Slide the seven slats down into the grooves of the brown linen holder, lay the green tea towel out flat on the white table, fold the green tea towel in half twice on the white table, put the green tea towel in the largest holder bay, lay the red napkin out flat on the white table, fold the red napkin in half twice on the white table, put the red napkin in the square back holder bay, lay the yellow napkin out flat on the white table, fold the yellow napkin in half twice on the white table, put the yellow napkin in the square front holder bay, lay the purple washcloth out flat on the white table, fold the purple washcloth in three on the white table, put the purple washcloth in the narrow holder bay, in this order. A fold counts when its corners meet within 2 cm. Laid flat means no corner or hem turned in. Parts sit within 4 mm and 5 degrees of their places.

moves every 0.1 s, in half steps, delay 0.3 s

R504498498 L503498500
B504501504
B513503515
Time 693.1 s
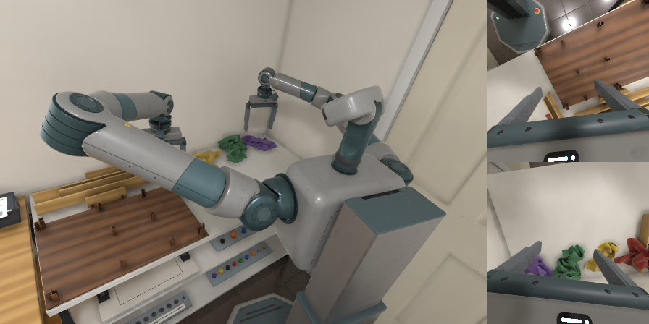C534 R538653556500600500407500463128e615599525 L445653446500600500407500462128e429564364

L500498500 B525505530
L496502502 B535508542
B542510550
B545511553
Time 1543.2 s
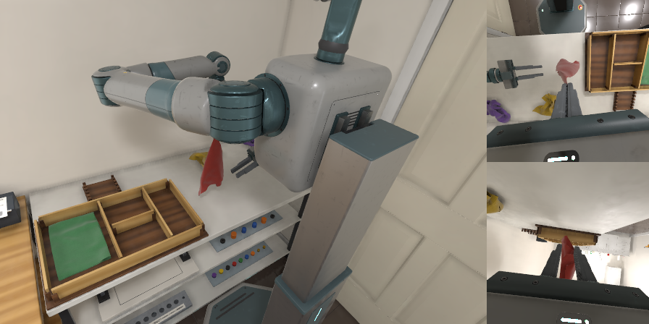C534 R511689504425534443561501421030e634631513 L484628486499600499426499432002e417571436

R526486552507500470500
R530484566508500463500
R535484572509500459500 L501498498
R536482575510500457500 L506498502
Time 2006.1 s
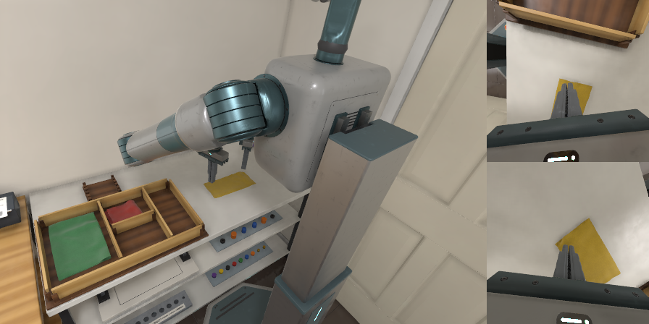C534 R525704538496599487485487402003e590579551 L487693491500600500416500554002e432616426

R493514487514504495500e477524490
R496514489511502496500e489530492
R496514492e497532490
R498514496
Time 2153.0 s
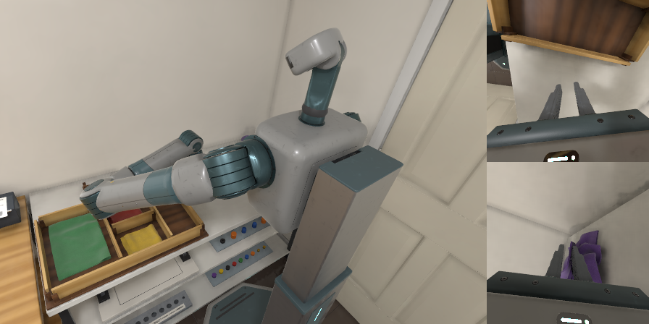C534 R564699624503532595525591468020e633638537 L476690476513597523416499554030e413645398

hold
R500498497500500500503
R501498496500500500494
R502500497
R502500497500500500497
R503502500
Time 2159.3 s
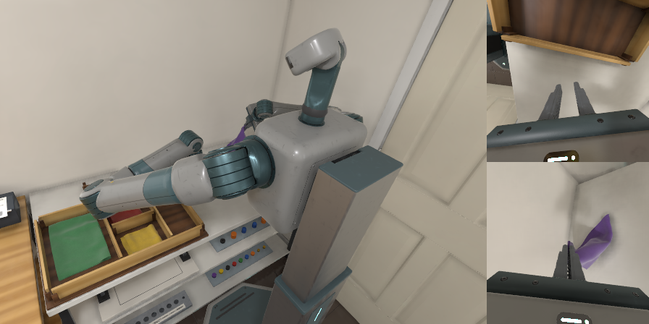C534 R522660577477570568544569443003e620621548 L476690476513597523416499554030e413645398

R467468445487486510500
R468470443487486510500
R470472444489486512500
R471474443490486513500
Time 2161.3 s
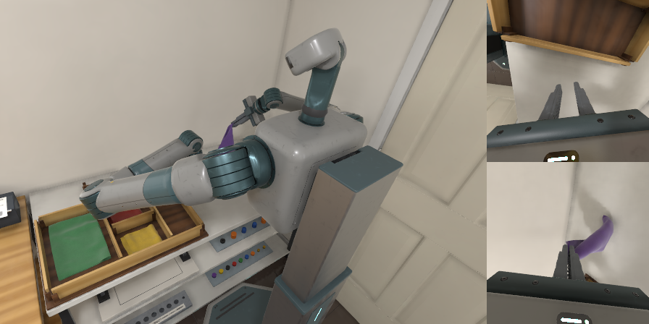C534 R504645545444573539546567442003e618619549 L476690476513597523416499554030e413645398

hold
hold
hold
hold
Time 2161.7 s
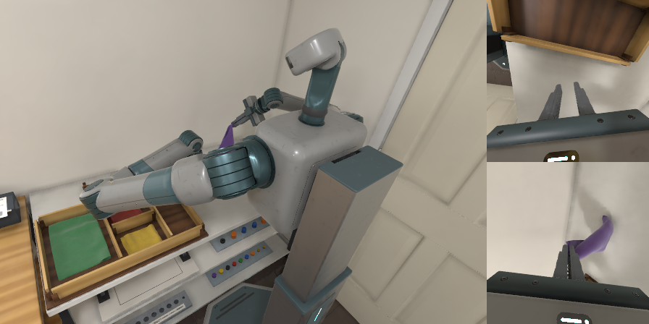C534 R505645545444573539546567442003e618619549 L476690476513597523416499554030e413645398

hold
hold
hold
hold
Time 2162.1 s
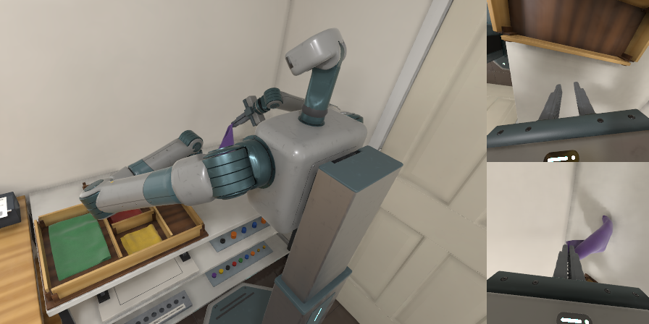C534 R505645545444573539546567442003e618619549 L476690476513597523416499554030e413645398

hold
hold
hold
hold
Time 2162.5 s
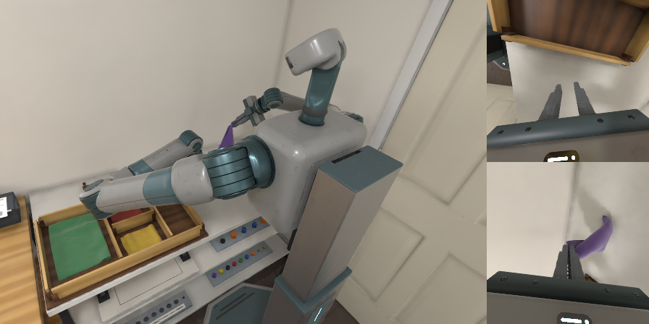C534 R505645545444573539546567442003e618619549 L476690476513597523416499554030e413645398

hold
R501492498e500488503 L501492498
R501480498e500478503 L501480498e500484500
R501464498e500464500 L501466498e500468500
R500448497e497452500 L500450497e500452500
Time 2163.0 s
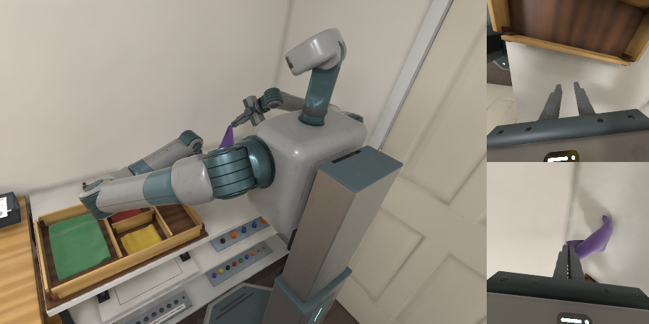C534 R505645545444573539546567442003e618619549 L476690476513597523416499554030e413645398

R501436496e496444502 L500438497e499444502
R500432497e496440502 L500432497e498440503
R500436497e497442500 L501436498e499440502
R501438498e499442502 L501438498e499442502
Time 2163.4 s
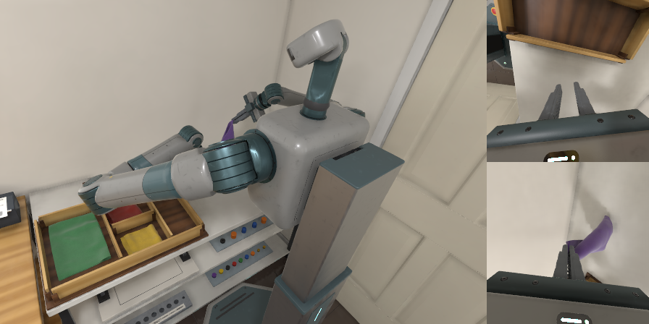C534 R505640545444573539546567442003e618614549 L476686476513597523416499554030e413641398

R501442498e499444502 L501442498e499444502
R501446498e500448500 L501446498e500448500
R500444497e498448499 L501446498e500446500
R500442497e498446499 L501444498e500444500
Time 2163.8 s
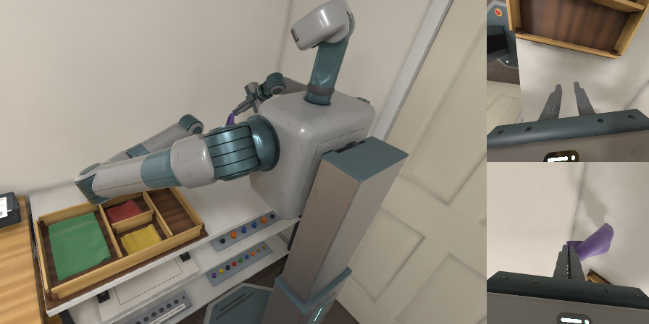C534 R504628545444573539546567442003e618604550 L476674476513597523416499554030e413631398

R501442496e498444499 L500442497e500442500
R502442497e500444500 L501442496e498444499
R502446497e500448500 L501446496e500448497
R501448498e500450500 L501450498e501448498
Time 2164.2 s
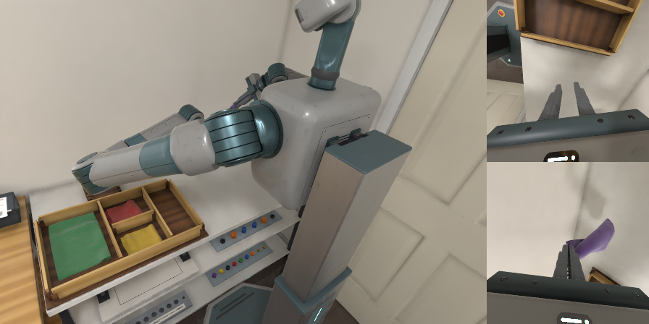C534 R504619545444573539546567442003e618594550 L476665476513597523416499554030e413621398

R500456497e501454498 L501458498e502452497
R500468497e501466498 L501470498e502464497
hold
hold
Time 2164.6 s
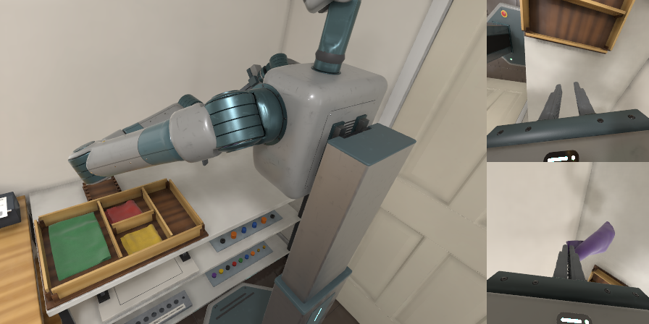C534 R505610545444573539546567442003e618585550 L476656476513597523416499554030e413612398

hold
hold
hold
hold
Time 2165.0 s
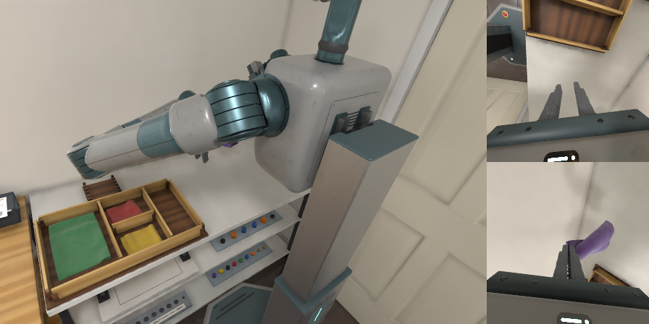C534 R505607545444573539546567442003e618581549 L476653476513597523416499554030e413608398

hold
hold
L500502503505500496500
L502508511512502494500
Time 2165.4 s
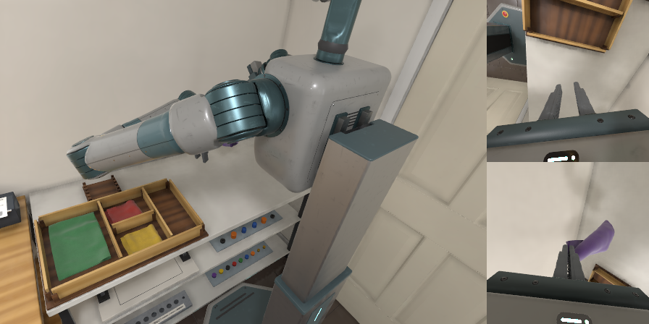C534 R504607545443573539546567442003e618581549 L476653476513597523416499554030e413608398

L500516523520502490500
L500524533528504483500
L500530540535506481500
L500532543539506479500
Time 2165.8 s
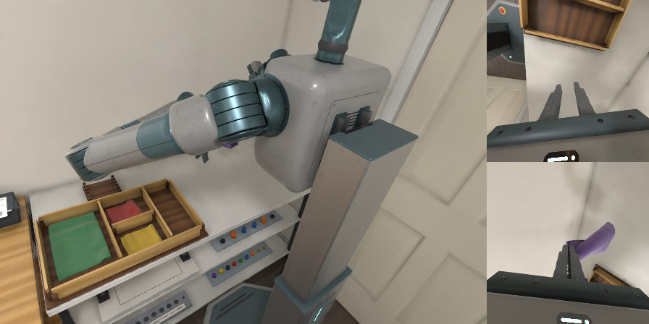C534 R505607545444573539546567442003e618581549 L476654477515595526416498554030e413608396

L500532546541506479500
L499530547541506479505
L500530546541506476500
L503528545539504475500
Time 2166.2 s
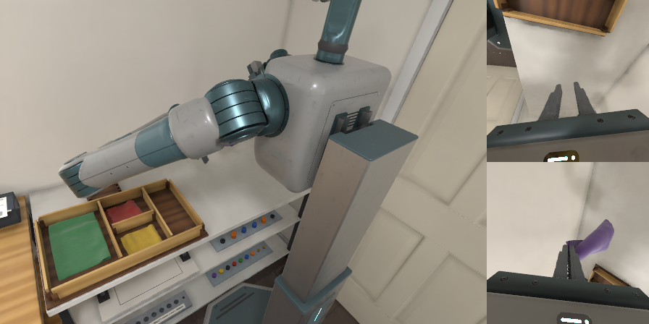C534 R504607545444573539546567442003e618581549 L476659484526587543417497556030e414613385

L507528543539502472500
L511524541537500471508
L512524540536498470500
L512522537536498470505
